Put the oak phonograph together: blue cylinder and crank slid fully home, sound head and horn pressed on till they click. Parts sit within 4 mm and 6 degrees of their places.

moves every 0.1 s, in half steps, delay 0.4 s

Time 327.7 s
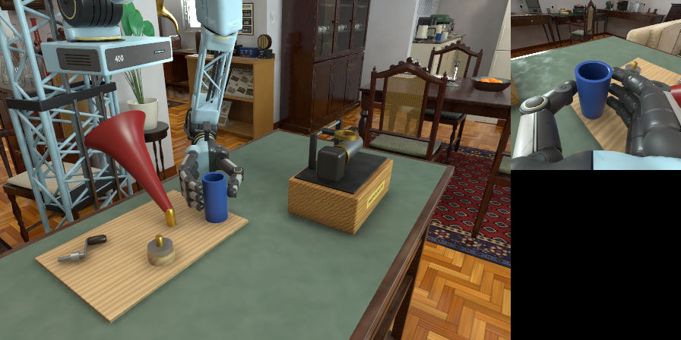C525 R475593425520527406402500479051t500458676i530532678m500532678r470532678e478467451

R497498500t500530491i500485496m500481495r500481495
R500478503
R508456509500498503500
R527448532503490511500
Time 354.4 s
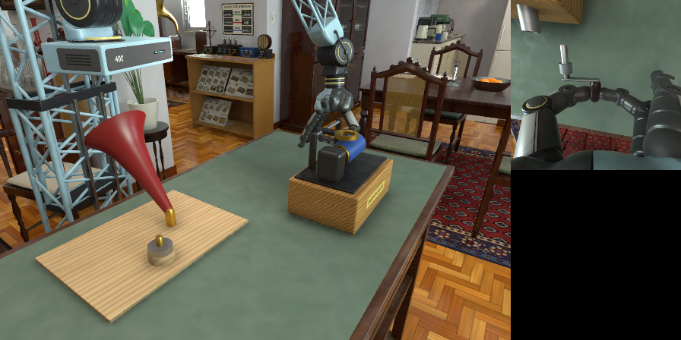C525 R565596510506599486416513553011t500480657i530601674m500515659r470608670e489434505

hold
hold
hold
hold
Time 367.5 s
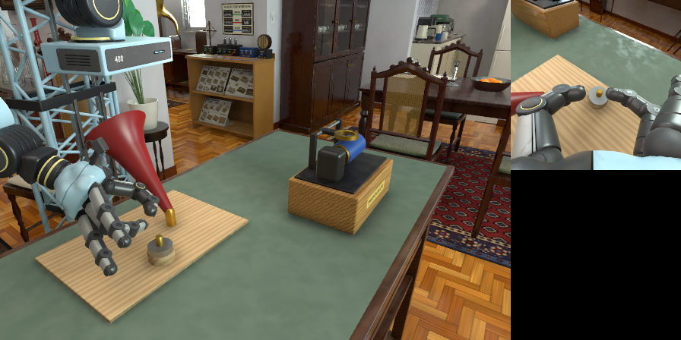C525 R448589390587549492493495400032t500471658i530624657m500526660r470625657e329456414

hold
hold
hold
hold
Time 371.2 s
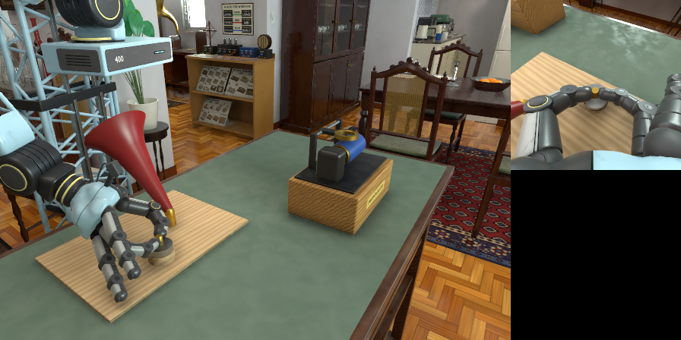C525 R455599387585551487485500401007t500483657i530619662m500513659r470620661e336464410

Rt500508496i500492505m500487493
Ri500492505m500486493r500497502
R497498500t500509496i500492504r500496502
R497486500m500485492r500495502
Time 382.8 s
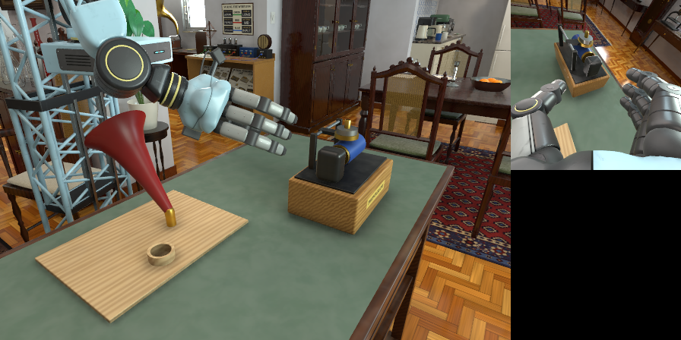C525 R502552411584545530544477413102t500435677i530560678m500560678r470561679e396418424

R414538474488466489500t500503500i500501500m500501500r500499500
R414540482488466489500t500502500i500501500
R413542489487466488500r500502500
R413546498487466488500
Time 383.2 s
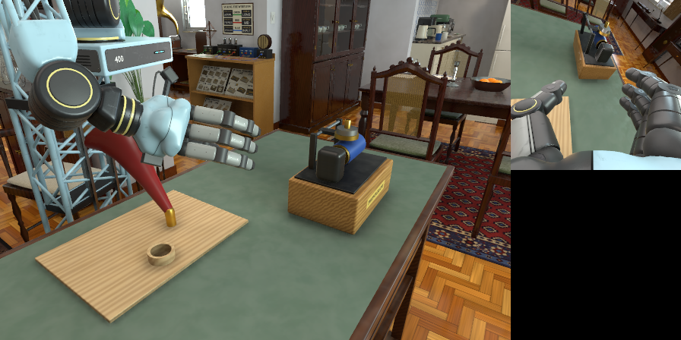C525 R485558401577544547562466429101t500435676i530559678m500559678r470560678e391427418

R414550506488466487500e500558473
R417550515488464487500
R418552520486464485500
R418554523486466485500
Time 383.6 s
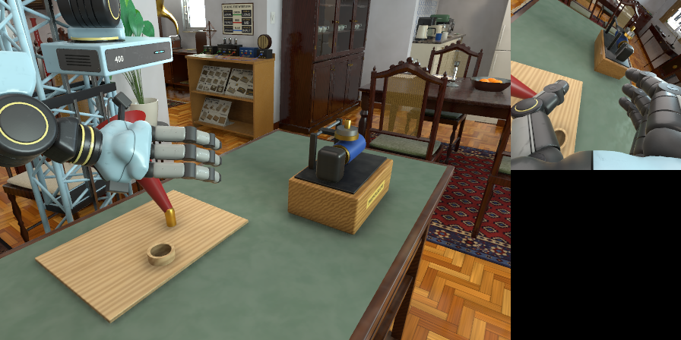C525 R467566398568543560573455449098t500438676i530559678m500559678r470559678e386436412

R418552523488468487500
R435544519491474489500
R451532515494480492500
R471520509494486495500
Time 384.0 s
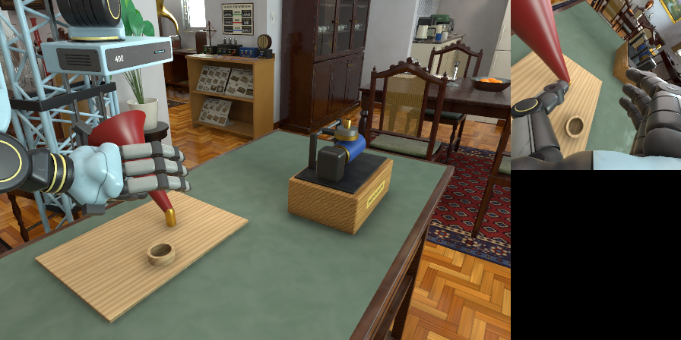C525 R450576401556543571578443472098t500438676i530559678m500560678r470559678e382445407

R483512504
R495506503
R497502503500498500500
hold
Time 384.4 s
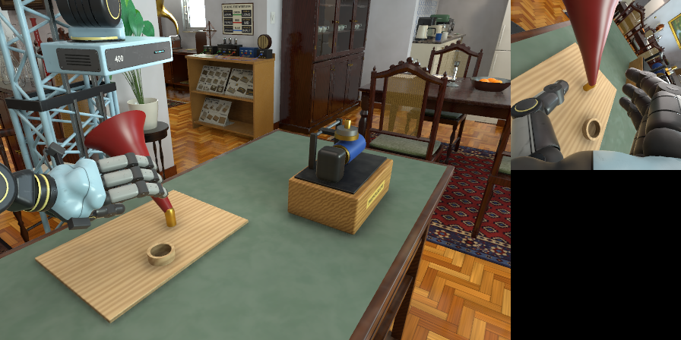C525 R437583405547543577576436489098t500438676i530559678m500560678r470559678e378452405

hold
hold
hold
R505508515t500504500i500497500m500497500r500496500
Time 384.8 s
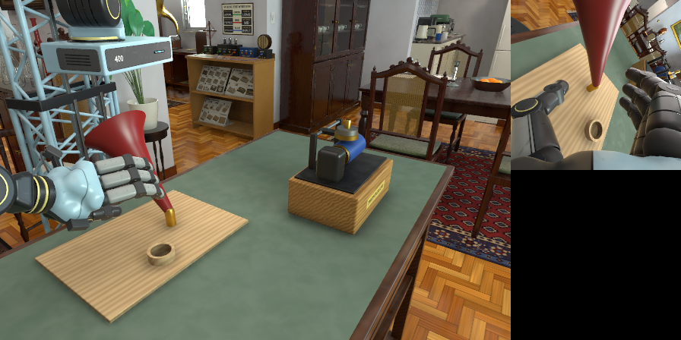C525 R436584405546544577576436491098t500438676i530559678m500560678r470559678e378453405

R514516529t500508500i500493500m500494500r500493500
R521522540499498499500t500511500i500490500m500490500r500490500
R521522543t500510500i500489500m500489500r500489500
R521522543t500507500i500488500m500488500r500488500e532514497
R519522539t500507500i500488500m500488500r500488500
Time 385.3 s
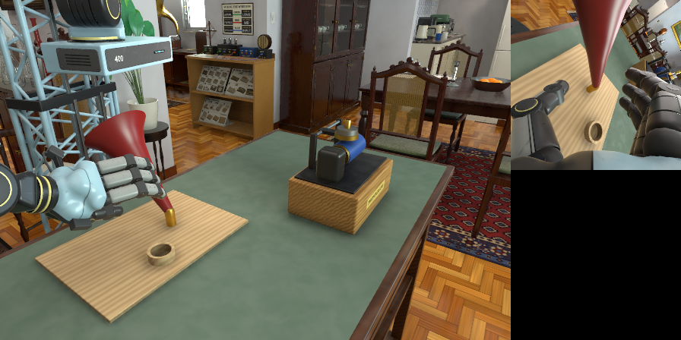C525 R437585407546544578576436491096t500440676i530558678m500559678r470558678e378453405

R519520533t500508500i500488500m500488500r500488500
R513516528t500511500i500488500m500488500r500488500
R505510515t500512500i500488500m500488500r500488500
R500504506t500512500i500488500m500488500r500488500
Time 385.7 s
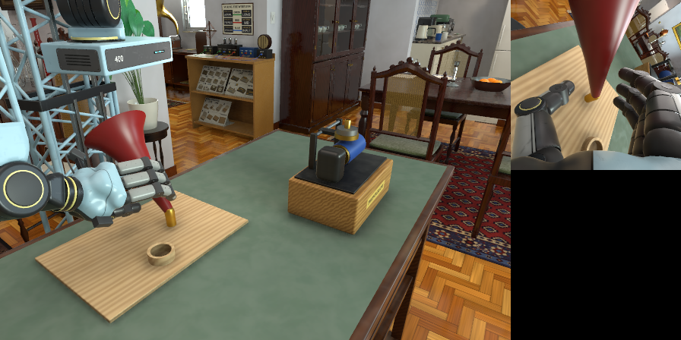C525 R442589416545544578576435492073t500450676i530545678m500546678r470545678e381454405

Rt500512500i500488500m500488500r500488500
Rt500512500i500488500m500488500r500488500
Rt500513500i500496500m500488500r500489500
Rt500513500i500501499m500500499r500495500
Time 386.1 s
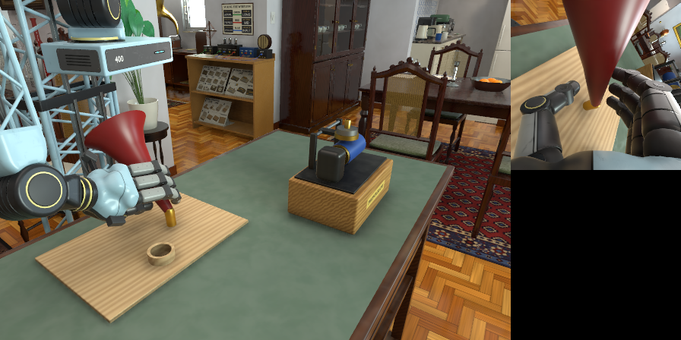C525 R445592420545544578576435492048t500460676i530531678m500532678r470531678e383455404

Rt500503500i500497499m500497499r500499500
Rt500510496i500489497m500491496r500493497
Rt500519491i500482495m500483495r500486495
Rt500527487i500480493m500480493r500482493
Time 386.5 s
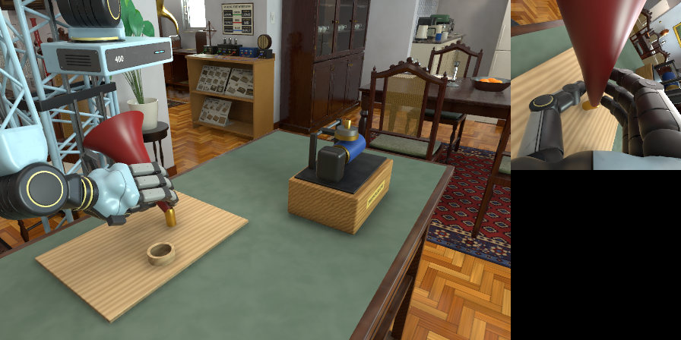C525 R445592420545544578576435492026t500473676i530523679m500522680r470520679e383455404

Rt500527487
Rt500528487m500481493r500482493
R497500500i500482494
R500490500503500505500
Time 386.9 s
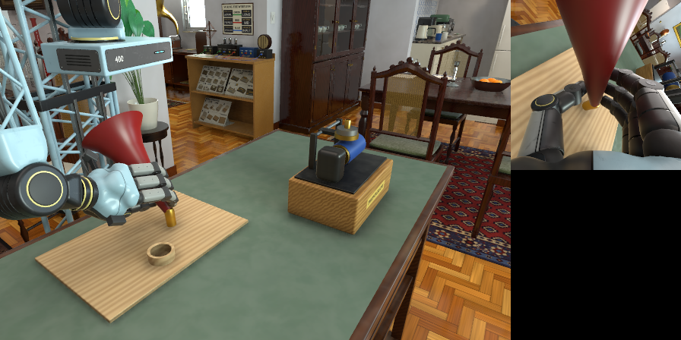C525 R445592420545544578576435492024t500475676i530522678m500522679r470519678e383455404

R503476497506500508500
R505464497505500510500
R504456498503498505500
R511442502500488503500
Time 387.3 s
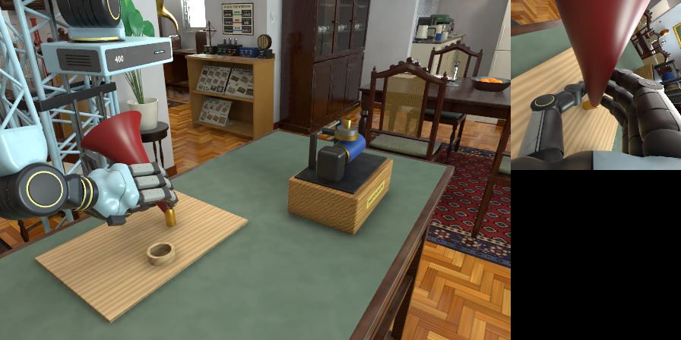C525 R445592420545544578576436492023t500475675i530521678m500521678r470519678e383455404

R520438505499476501500i500488495
R532448507497466500500t500522490i500497499m500483494r500482493
R536464508496462499500
R536472508496460499500
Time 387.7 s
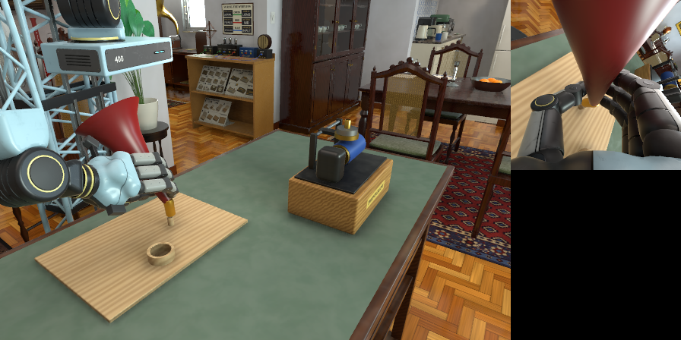C525 R446584420542544579580440491017t500479674i530512676m500519678r470517678e385449406

R536472508496460499500
R536472511496460499500e589504518
R536472511496460499500
R536474511496460499500
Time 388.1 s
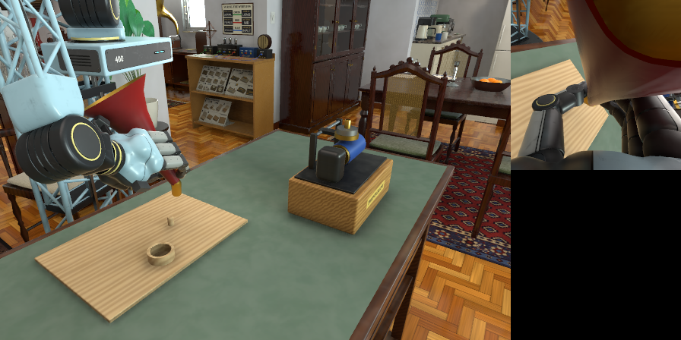C525 R452574421523547585579440512014t500480674i530511675m500518678r470517677e395442410

R536474511494460497500i500497500m500483493
R535472509494460497500
R536472511496460499500
R535472512494460500500
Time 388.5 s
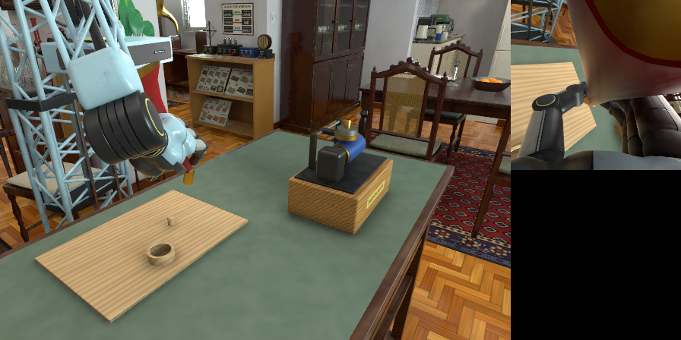C525 R459568423499549587572440535014t500480674i530511675m500517678r470517677e410440414

R535474512494460500500
R535472512496460499500
R535472512496460499500
R536472514493460499500
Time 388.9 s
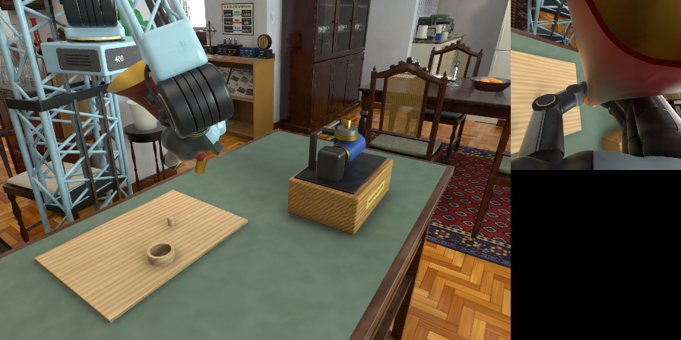C525 R466563424476552582558440556014t500480674i530511676m500517678r470517677e422438419

R536474514493460499500
R538474515494460500500
R540476512496460502500
R545476513496460502500
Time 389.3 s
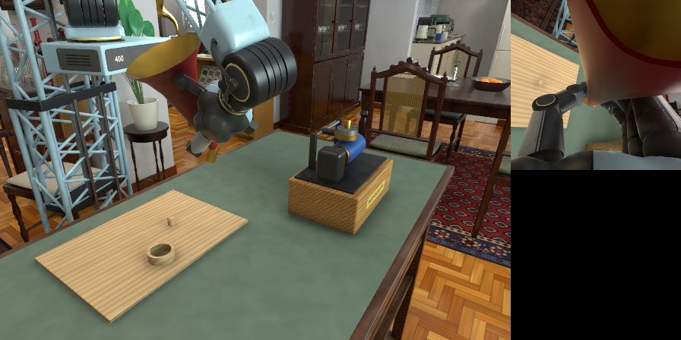C525 R473557426455556570539442572014t500480674i530511676m500517678r470517677e433435426

R546476514496460502500
R548476516497458500500i500498499r500481492
R552478514497460503500
R555480514497460503500
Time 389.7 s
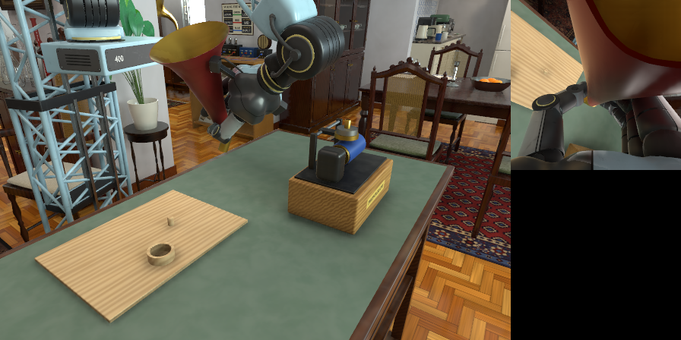C525 R480552428440558555520445581014t500480674i530511676m500517678r470517677e443433434

R557482514497460503500
R559482515497460503500
R559482515497460506500
R562484515497458506500
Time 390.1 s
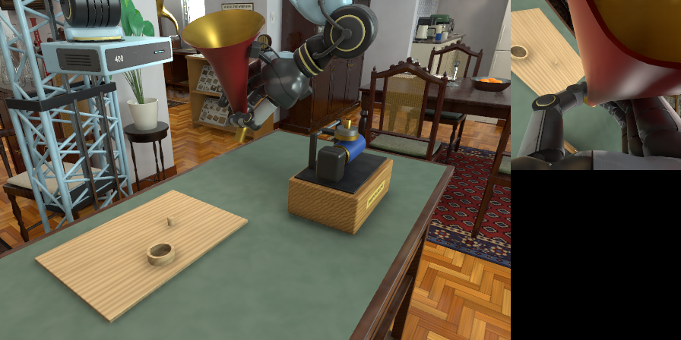C525 R491547430425558532494447584014t500480674i530511676m500517678r470516677e454433443

R562484515497458506500
R565482515499460504500
R563484513499460504500
R562484515497460506500i500498500m500482492
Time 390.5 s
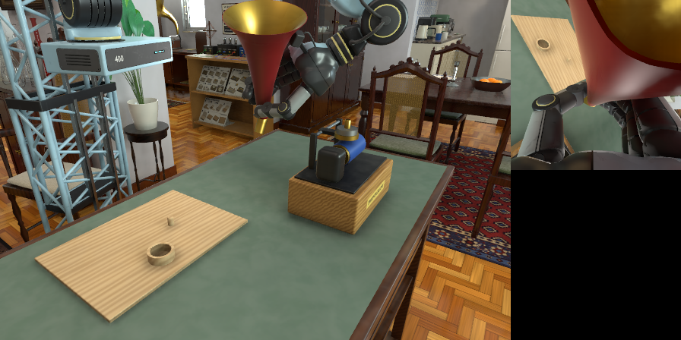C525 R504543432418556509472447580014t500480674i530511676m500517678r470516677e464435452

R562484515496460504500
R562484515496460504500
R562484512496458504500
R562484512497458506500
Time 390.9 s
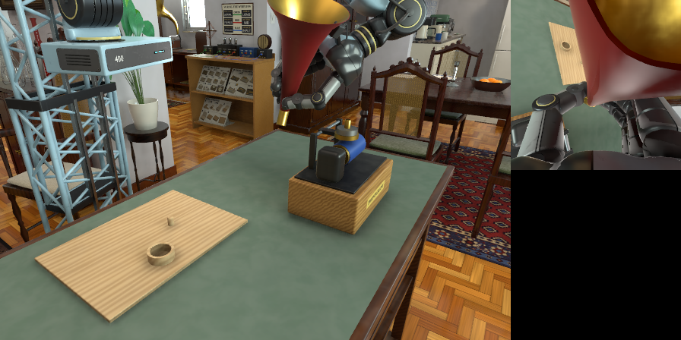C525 R518539434417553485453446570014t500480674i530511676m500517678r470516677e474439462

R562484512499458504500
R559484512499460504500
R559484512497460503500
R559484512497460503500
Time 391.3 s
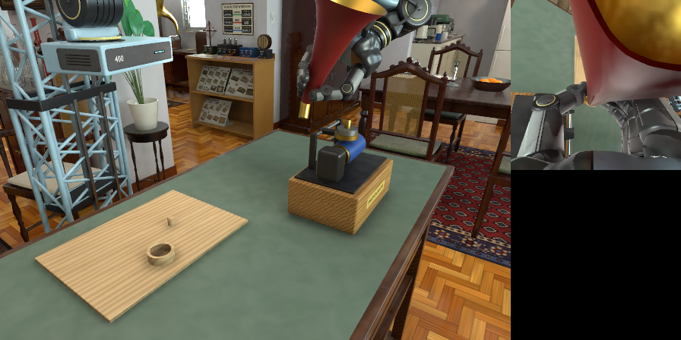C525 R531536436423550461437445555014t500480674i530512676m500517678r470516677e481441472

R557484511499460504500
R542488508499468504500
R524492503499480501500
R516496501497486500500e513532501
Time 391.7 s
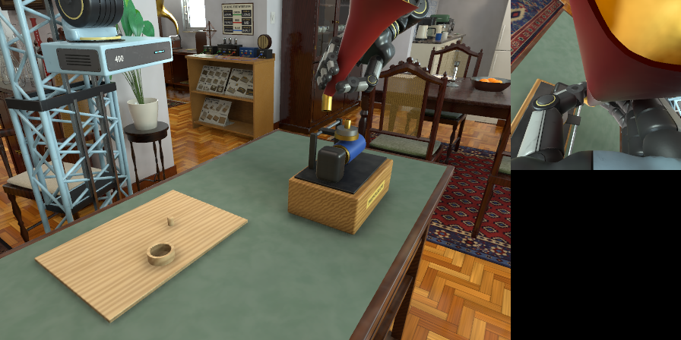C525 R545532439435547441426443536014t500480674i530512676m500517678r470516677e485441482

R516496501500486500500e512536487
R514500502500486503500e508552461
R514500502499488501500e504566439
R511514499500490500500e507584432
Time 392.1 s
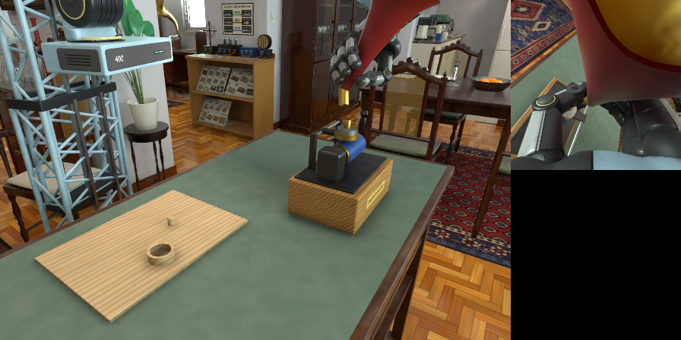C525 R554529440446545429422441522013t500480674i530512676m500517678r470516677e487439488

R508520497499492499500e512576454
R503518497e515560484
Rt500520492i500497500m500487495r500482493e516540503
Rt500513495i500490496m500493499r500497501
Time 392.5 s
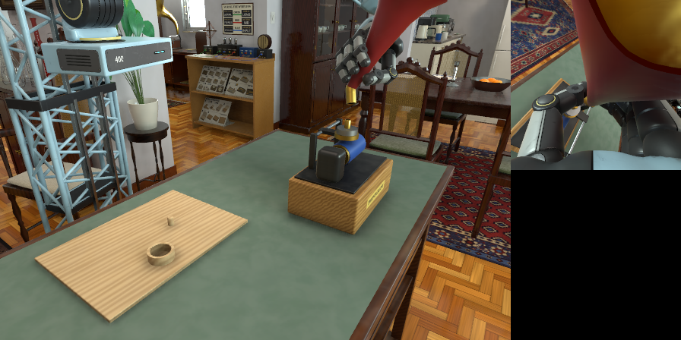C525 R558529441453544424421441515013t500480673i530512676m500517677r470516677e486444480

Rt500510496i500491497r500502503
R496500499t500509496
Rt500510495m500490497r500500501
Ri500498500
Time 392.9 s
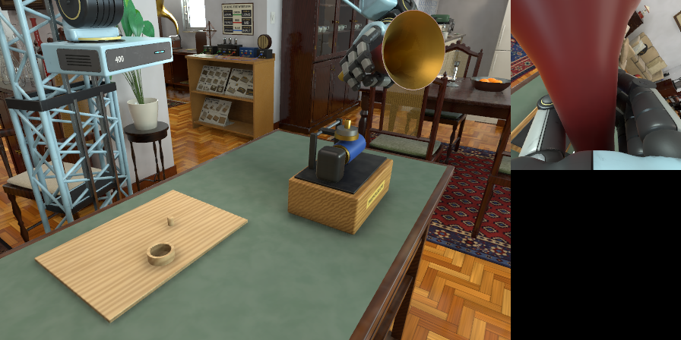C525 R560531441455544422421441513000t500491670i530509676m500509674r470498670e485450472

Rt500511495m500490497r500498500
hold
R495498503t500509497i500500501m500491498r500500501
R489486509503500497500t500504499i500503502m500493499r500503502e508500518
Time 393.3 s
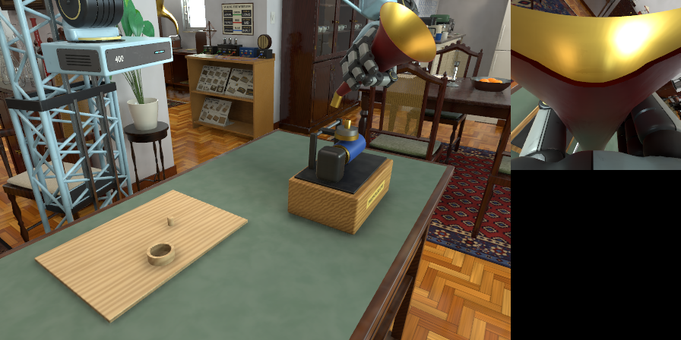C525 R559531441455544422421441513000t500492671i530501673m500510676r470501673e485450472

R480480517505500494500t500499501i500504503m500495500r500505503e499470526
R464494535511498485500t500499501i500504502m500496500r500505503e490444532
R451524552515498481500t500498501r500504502e485438532
R443540561517500478500t500498501i500503501m500498500r500503502e480450514
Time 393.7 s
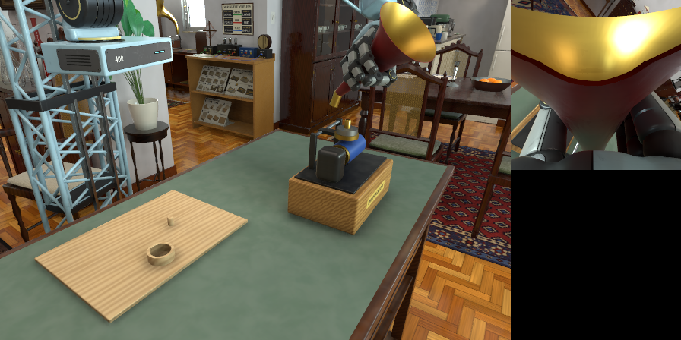C525 R559531441455544422420441513000t500492672i530501674m500510677r470500673e485450472

R441544560519500476500t500498501e477466490
R439546556520500478500t500498501i500502501m500499500r500502501e476480476
R441548554520500478500e477486474
R444550557520502478500e480490474
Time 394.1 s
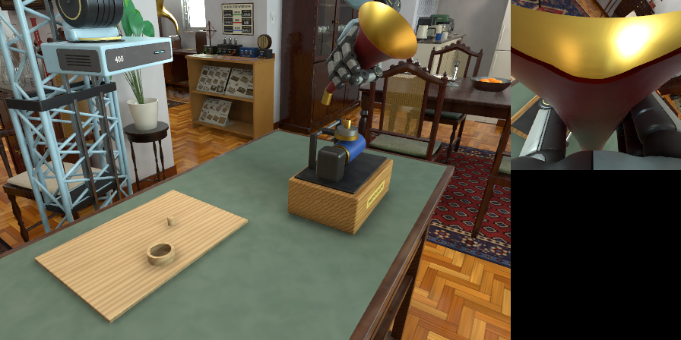C525 R552533449461553425415448508000t500488674i530505676m500508678r470505676e481436477

R445552558518502476500e483494474
R446554554518504476500t500499500
R445556553519504476500
R448560553520504478500
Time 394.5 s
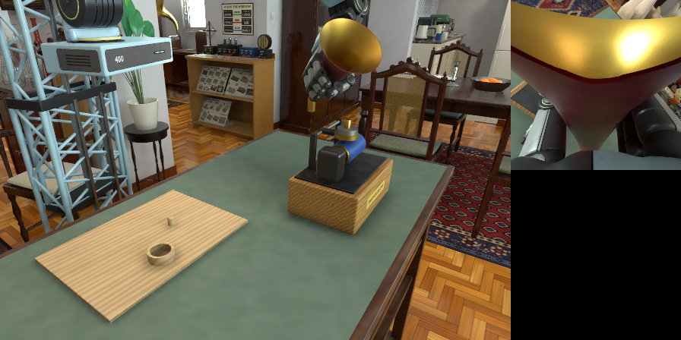C525 R540543461471567432408462502000t500486675i530507677m500508678r470507678e473426474

R449560551518504476500e490510472
R450562550518504476500e494516471
R452566548518504476500e497520473
R453568547519506476500e501524474
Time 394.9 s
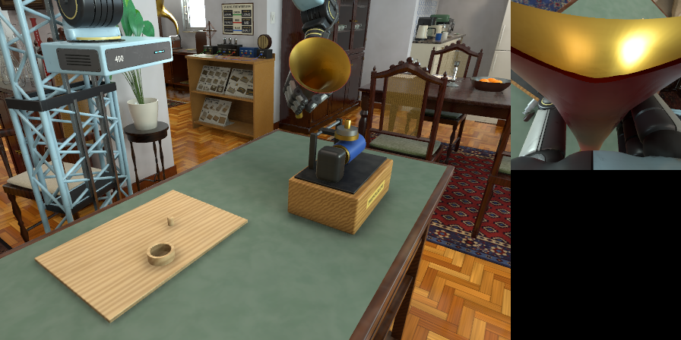C525 R530554472482578440403478501000t500485675i530507677m500508678r470507678e467421471

R453568547519506476500e506528476
R454568545518506476500e509532475
R457570542519504476500e514540475
R461570538516504479500m500501500e518548473
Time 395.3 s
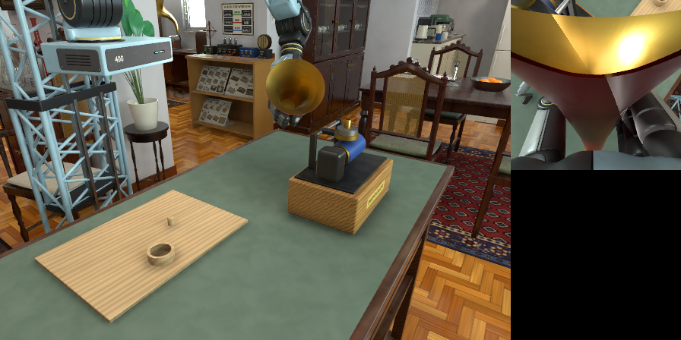C525 R521567483494586450400494502000t500484675i530507677m500508678r470507678e464420467

R469566529512504484500e523554477
R480562517508502491500e527560481
R491556508504500496500e529558486
R495548503
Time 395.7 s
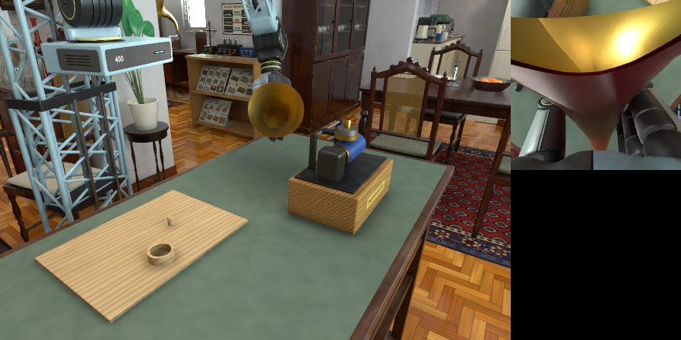C525 R512582492507592461401510506000t500484675i530508677m500508678r470507678e465424463

R494542500
R497532500
R497526497
R499518499
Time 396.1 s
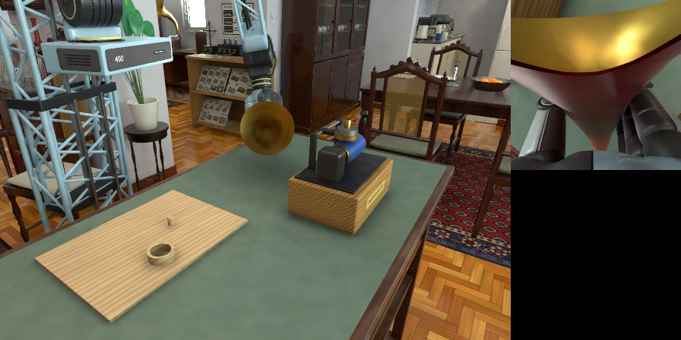C525 R509594496512593464402516508001t500484675i530508677m500508678r470507678e470433460

R497512500
hold
R497502500
hold
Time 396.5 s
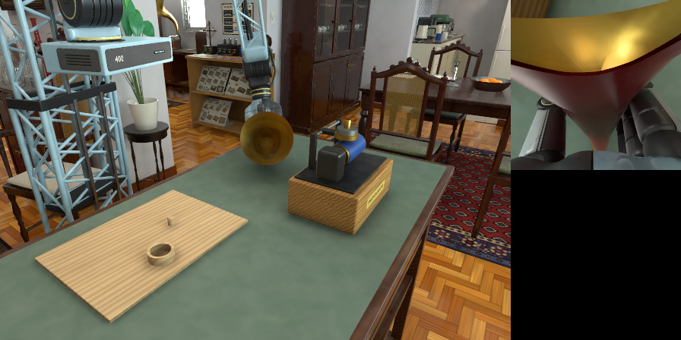C525 R509600495512593464402516508001t500484675i530508677m500508678r470507678e473440460

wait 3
R497498500
Rt500499500i500501500m500501500r500501500
Rt500498500i500502500m500502500r500502500
hold
R497500500t500495500i500505500m500504500r500504500
R497498500t500491500i500511500m500510500r500510500
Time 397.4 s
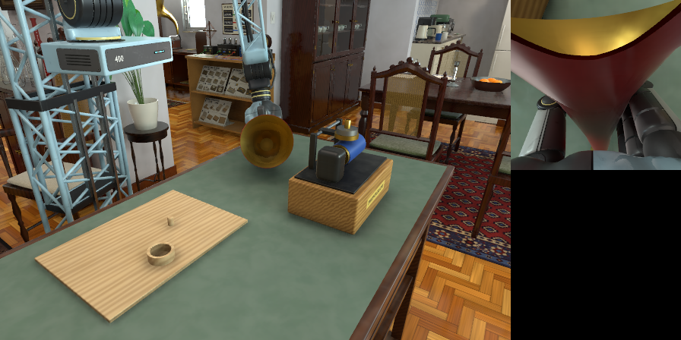C525 R509601496512593465402516508001t500484675i530508677m500508678r470507678e474441460

Rt500486500i500517500m500513500r500514500
Rt500482500i500520500m500514501r500516501
Rt500480499i500521499m500513500r500515500
R497500500t500487500i500521498m500513500r500513500
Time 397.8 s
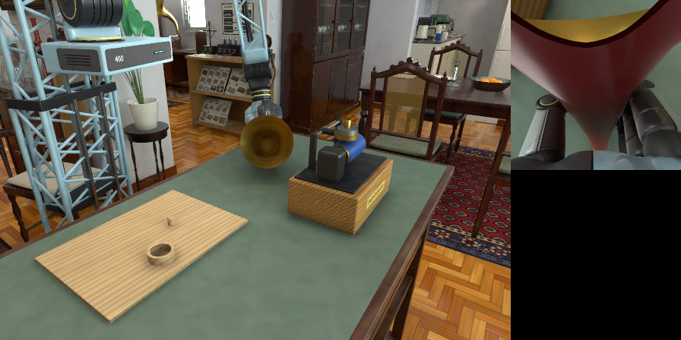C525 R509601496512593465402516508005t500482675i530510678m500510678r470509678e474441460

Rt500490500i500519498m500513500r500513500
R497498500t500492501i500515499m500512500r500512500
Rt500491500i500505501m500512500r500512500
Rt500490500i500502502m500512500r500512500
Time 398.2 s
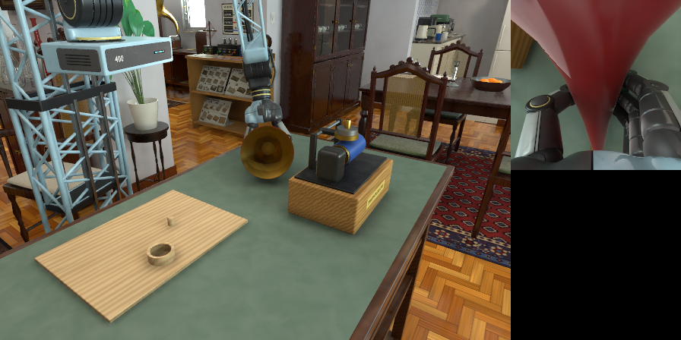C525 R509601496512593465402516508037t500465675i530531678m500525678r470525678e474440460

Rt500489500i500502502m500512500r500512500
R497500500t500488500i500506501m500512500r500512500
Rt500487500i500509500m500512500r500512500
Rt500489500i500509500m500511500r500511500
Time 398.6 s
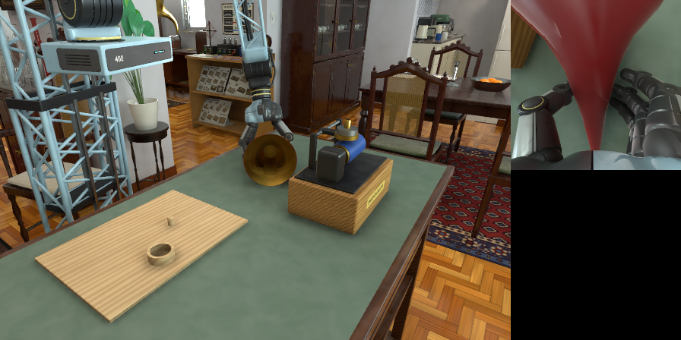C525 R509600496512593465402516508062t500454676i530550676m500539678r470539678e474440460

R496500499t500494500
Rt500498500
Rt500501500
hold
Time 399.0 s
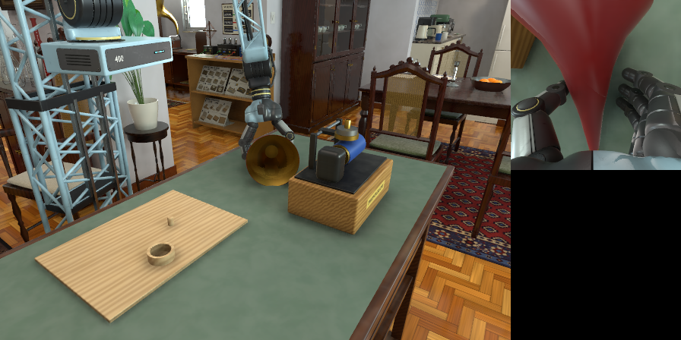C525 R509600496512593465402516508089t500442676i530554678m500553678r470553678e473440460

R500500500501500501500t500502500i500499500m500499500r500499500e501514493
R501496501505502507500
R504492501509504514500
R510486504515504519500
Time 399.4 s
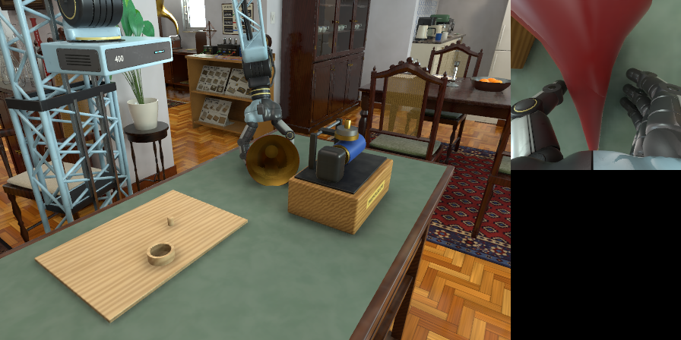C525 R509600496512593465402516508101t500437676i530560678m500560678r470560678e473440460

R514480505520504526500
R517476508522506530500
R519476509523506531500
R521478513523506531500e498556458
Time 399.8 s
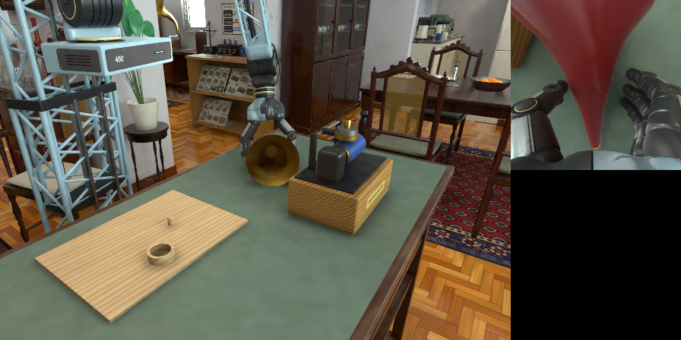C525 R510599496505595468401509510099t500438676i530559678m500560678r470560678e472439459

R519478514524506530500e502568459
R519476515523506531500e511572470
R521476516523504531500e517576478
R522476520523504531500e525580487
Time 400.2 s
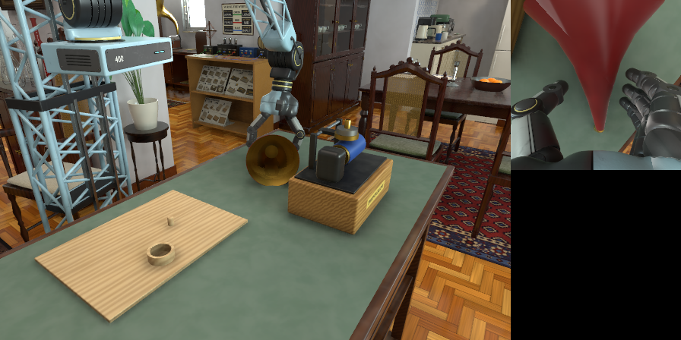C525 R514594498485597483402487514098t500438676i530559678m500560678r470560678e469440454

R522476520522506530500e530580497
R518480519517506526500
R512486513512504519500
R506492508509502511500
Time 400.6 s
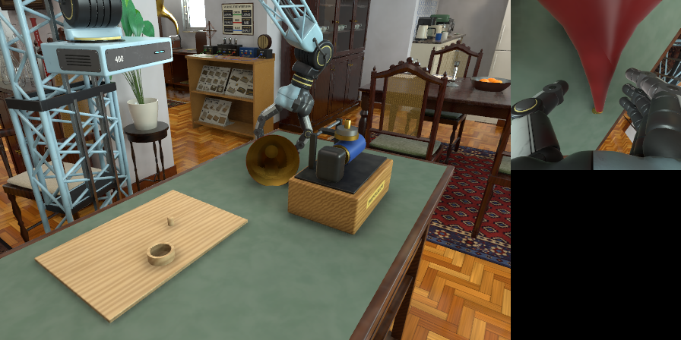C525 R518588502464593499408464513098t500438676i530559678m500560678r470560678e469450448

R502496504
R497500500500500503500
hold
hold
